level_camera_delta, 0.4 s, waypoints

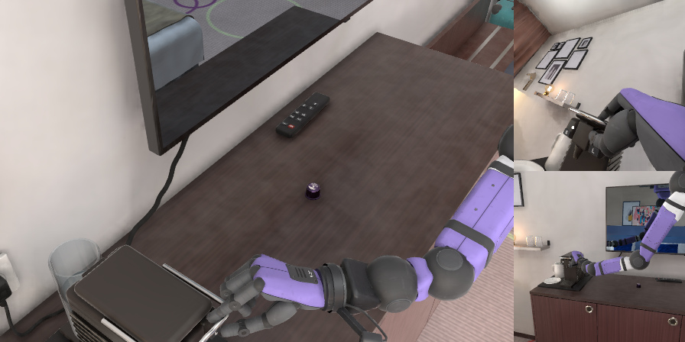R -45 640 426, -82 50 -27, -55 -83 11, 1, tips 15 34 122, 15 64 122, 7 36 87, -8 31 79, -18 32 70. Camera 1779, 0 66 75, 100 0 0

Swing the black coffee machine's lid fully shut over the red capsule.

R500498500500500500521t500482500i500516500m500500500r500500499l500501500
